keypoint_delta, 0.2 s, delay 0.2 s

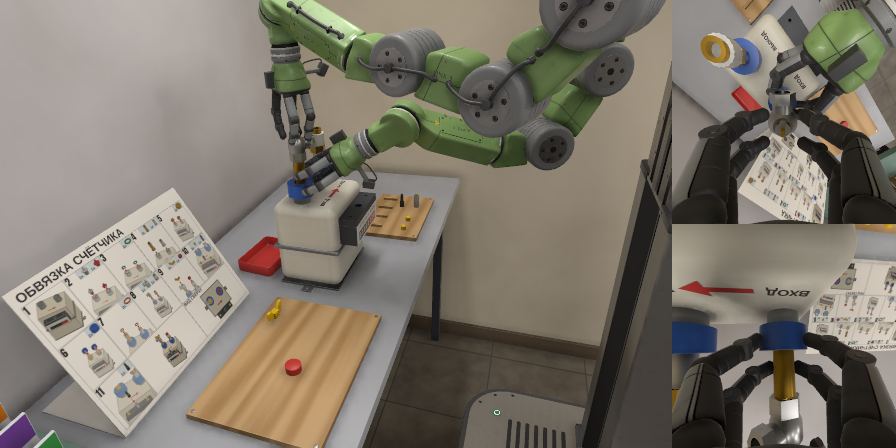R -98 411 1008, -85 50 18, -22 -2 -98, 41, tips 19 -29 145, 18 28 145, -18 17 146, -18 -18 146. L -109 305 1010, 0 100 -1, 47 -1 -88, 32, tips 19 24 147, 18 -24 147, -18 -25 147, -18 25 147. Base. Camera 1370, -3 46 89, 100 7 0

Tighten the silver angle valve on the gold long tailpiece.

R500501501495498485501498513t499529489i502457478m501456470r501542474 L500521501488500523512499475t500476491i500533486m500532487r500468487 B500500500
